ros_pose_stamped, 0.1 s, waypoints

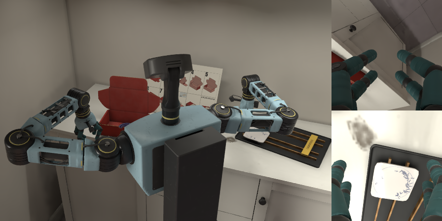R 260 -565 93, 0 1 -100, 63 -78 0, 112, tips 19 -66 131, 19 66 131, -19 66 131, -19 -66 131. L 392 190 173, 14 -17 -98, 3 99 -17, 28, tips 19 22 131, 19 -22 131, -19 -23 131, -19 22 131. Base. Camera -848 548 1056, 74 -44 -51, -50 -87 1
right_pose: {position: {x: 0.2601, y: -0.5651, z: 0.0931}, orientation: {x: -0.943, y: -0.332, z: -0.001, w: 0.002}}
right_gripper: {position: 0.1117}
right_thumb: {thumb_x: 0.0191, thumb_y: -0.0664, thumb_z: 0.1312}
right_index: {index_x: 0.0186, index_y: 0.0658, index_z: 0.1307}
right_middle: {middle_x: -0.0186, middle_y: 0.0664, middle_z: 0.1314}
right_ring: {ring_x: -0.0186, ring_y: -0.0664, ring_z: 0.1313}
left_pose: {position: {x: 0.3921, y: 0.1904, z: 0.1727}, orientation: {x: 0.008, y: 0.994, z: -0.086, w: 0.071}}
left_gripper: {position: 0.0280}
left_thumb: {thumb_x: 0.0186, thumb_y: 0.0223, thumb_z: 0.1308}
left_index: {index_x: 0.0186, index_y: -0.0219, index_z: 0.1307}
left_middle: {middle_x: -0.0186, middle_y: -0.0225, middle_z: 0.1313}
left_ring: {ring_x: -0.0186, ring_y: 0.0215, ring_z: 0.1309}
base: {forward: 0.0000, left: 0.0000, turn_left: 0.000}

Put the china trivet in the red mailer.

right_pose: {position: {x: 0.2129, y: -0.6187, z: 0.0731}, orientation: {x: -0.973, y: -0.232, z: 0.003, w: -0.001}}
right_thumb: {thumb_x: 0.0190, thumb_y: -0.0664, thumb_z: 0.1312}
right_index: {index_x: 0.0186, index_y: 0.0664, index_z: 0.1309}
right_middle: {middle_x: -0.0186, middle_y: 0.0663, middle_z: 0.1315}
right_ring: {ring_x: -0.0186, ring_y: -0.0667, ring_z: 0.1314}
left_pose: {position: {x: 0.3927, y: 0.1913, z: 0.1720}, orientation: {x: 0.008, y: 0.994, z: -0.085, w: 0.070}}
left_gripper: {position: 0.0279}
left_thumb: {thumb_x: 0.0187, thumb_y: 0.0232, thumb_z: 0.1307}
left_index: {index_x: 0.0186, index_y: -0.0219, index_z: 0.1308}
left_middle: {middle_x: -0.0186, middle_y: -0.0220, middle_z: 0.1305}
left_ring: {ring_x: -0.0186, ring_y: 0.0211, ring_z: 0.1307}
base: {forward: 0.0003, left: -0.0003, turn_left: 0.001}
